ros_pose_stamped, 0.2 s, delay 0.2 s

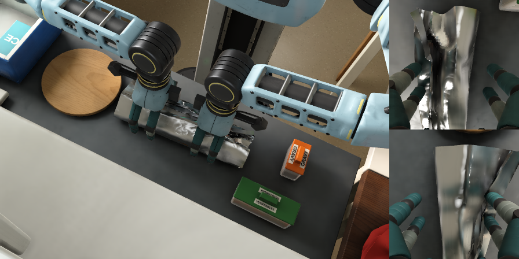R 347 -63 50, 0 0 -100, -100 -7 0, 83, tips 19 -50 131, 19 49 131, -19 50 131, -19 -50 131. L 336 68 51, 0 0 -100, 100 7 0, 83, tips 18 50 131, 19 -50 131, -19 -49 131, -19 50 131. Base. Camera 721 120 834, -43 -10 -90, -42 90 11
right_pose: {position: {x: 0.3466, y: -0.0631, z: 0.0504}, orientation: {x: -0.730, y: 0.683, z: 0.000, w: 0.000}}
right_gripper: {position: 0.0830}
right_thumb: {thumb_x: 0.0185, thumb_y: -0.0498, thumb_z: 0.1309}
right_index: {index_x: 0.0186, index_y: 0.0494, index_z: 0.1313}
right_middle: {middle_x: -0.0186, middle_y: 0.0499, middle_z: 0.1311}
right_ring: {ring_x: -0.0186, ring_y: -0.0499, ring_z: 0.1311}
left_pose: {position: {x: 0.3358, y: 0.0684, z: 0.0507}, orientation: {x: -0.682, y: -0.731, z: -0.001, w: 0.001}}
left_gripper: {position: 0.0835}
left_thumb: {thumb_x: 0.0184, thumb_y: 0.0500, thumb_z: 0.1313}
left_index: {index_x: 0.0186, index_y: -0.0497, index_z: 0.1312}
left_middle: {middle_x: -0.0186, middle_y: -0.0492, middle_z: 0.1314}
left_ring: {ring_x: -0.0186, ring_y: 0.0497, ring_z: 0.1312}
base: {forward: 0.0000, left: 0.0000, turn_left: 0.000}

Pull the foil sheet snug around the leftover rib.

right_pose: {position: {x: 0.3419, y: -0.0630, z: 0.0261}, orientation: {x: -0.730, y: 0.683, z: 0.000, w: -0.001}}
right_gripper: {position: 0.0833}
right_thumb: {thumb_x: 0.0185, thumb_y: -0.0497, thumb_z: 0.1308}
right_index: {index_x: 0.0186, index_y: 0.0498, index_z: 0.1313}
right_middle: {middle_x: -0.0186, middle_y: 0.0496, middle_z: 0.1310}
right_ring: {ring_x: -0.0186, ring_y: -0.0496, ring_z: 0.1309}
left_pose: {position: {x: 0.3319, y: 0.0690, z: 0.0263}, orientation: {x: -0.682, y: -0.731, z: 0.000, w: 0.001}}
left_gripper: {position: 0.0843}
left_thumb: {thumb_x: 0.0184, thumb_y: 0.0505, thumb_z: 0.1312}
left_index: {index_x: 0.0186, index_y: -0.0501, index_z: 0.1312}
left_middle: {middle_x: -0.0186, middle_y: -0.0496, middle_z: 0.1313}
left_ring: {ring_x: -0.0186, ring_y: 0.0501, ring_z: 0.1312}
base: {forward: 0.0000, left: -0.0001, turn_left: 0.000}
